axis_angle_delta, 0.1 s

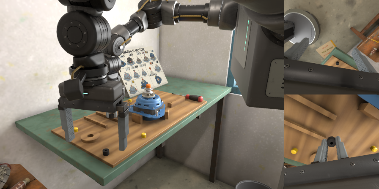R 573 -129 72, 1 0 -100, -96 -29 -1, 21. L 420 271 205, 0 0 -100, 100 1 0, 110. Base. Camera 217 611 430, 27 -91 -32, -96 -29 -1

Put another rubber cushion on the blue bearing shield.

right position: -0.9 -3.1 1.3; rotation: -0.01 0.03 1.00 16.0; gripper: 1.3
left position: 0.0 0.0 0.0
base: 0.0 0.0 0.0
